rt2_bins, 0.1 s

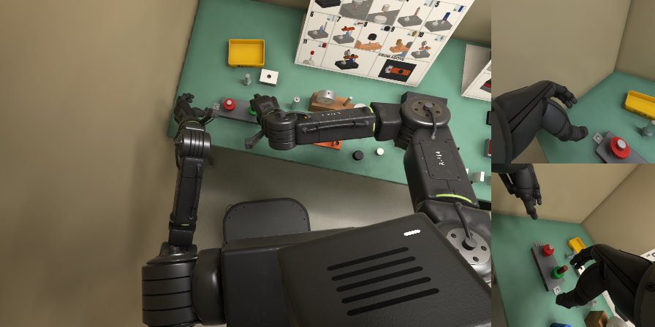R 438 32 154, 0 0 -100, 97 23 0, 57, tips 13 5 105, 20 74 106, 5 74 105, -8 34 56, -18 33 51. L 494 203 144, 44 -38 -82, -66 -75 0, 44, tips 13 -11 104, 20 -68 105, 5 -67 105, -8 -34 55, -18 -33 51. Base. Camera 183 98 1004, 15 -2 -99, -10 -100 0

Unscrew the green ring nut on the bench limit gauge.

0 128 128 128 128 128 128 75 128 128 128 128 128 128 128 128 128 128 128 128 128 128 128 128 128 128 128 128 128 116 128 128 128 128 128 128 128 128 128 128 128 128 128 128 128 140 138 124
